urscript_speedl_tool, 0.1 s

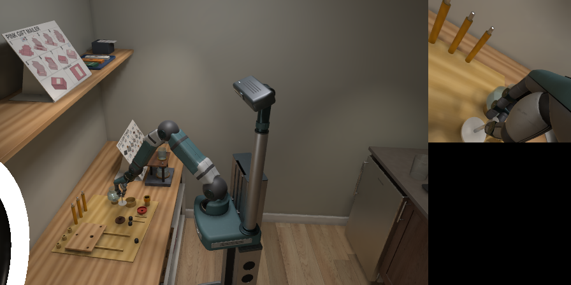R -481 1126 1459, 0 100 0, -88 0 48, 3, tips 15 36 124, 24 53 125, 6 56 125. Base. Camera 1252, 2 47 88, 100 -4 0

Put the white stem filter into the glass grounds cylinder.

speedl(in_tool([-0.210, 0.023, -0.121, -0.01, 0.02, 0.41]), a=5)
rq_move(255)
set_thumb([0.000, 0.000, 0.000])
set_index([0.000, 0.000, 0.000])
set_middle([0.000, 0.000, 0.000])
set_base([0.000, 0.000, 0.00])
